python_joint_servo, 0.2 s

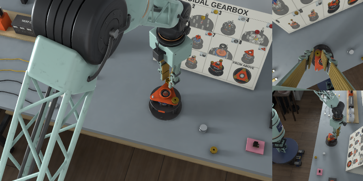R joints 13 44 94 0 42 -157, 843 -184 123, 0 0 -100, -59 -81 0, 31. Torso joints 165. Camera 158 -328 1204, 48 19 -86, 29 -96 -6
arm.servo_j([0.223, 0.768, 1.635, 0.001, 0.739, -2.736])
arm.gripper.move(0.031)
torso.move(0.165)

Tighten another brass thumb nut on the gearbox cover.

arm.servo_j([0.223, 0.768, 1.635, 0.001, 0.739, -2.927])
arm.gripper.move(0.012)
